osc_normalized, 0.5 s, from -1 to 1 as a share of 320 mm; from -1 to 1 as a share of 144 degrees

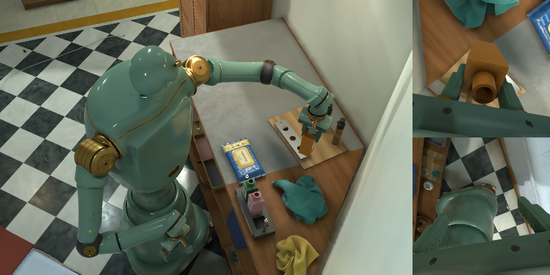R 300 -170 763, 0 0 -100, 0 -100 0, 110. L 486 417 1022, 0 0 -100, -99 -14 0, 46. Base. Camera 873 -654 2423, -39 46 -79, 77 63 -2

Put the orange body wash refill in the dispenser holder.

[0.000, 0.000, 0.000, 0.000, 0.000, 0.000, -1.00, 0.033, -0.417, 0.093, -0.001, 0.002, -0.385, 0.36, 0.000, 0.000, 0.000]
